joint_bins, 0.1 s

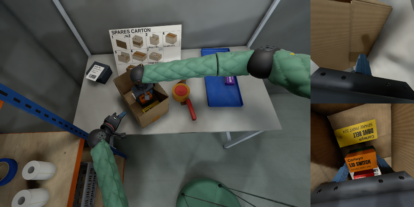R joints 60 16 -84 71 63 -78 54, 837 24 64, 0 0 -100, -4 100 0, 74. L joints 10 17 -9 92 64 -59 16, 796 178 86, 48 -71 -52, -3 58 -81, 0. Torso joints 913. Base. Camera 414 157 845, 40 -19 -90, -52 -85 -6

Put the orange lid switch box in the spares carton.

128 128 128 128 128 128 128 197 128 128 128 128 128 128 128 0 128 128 128 128
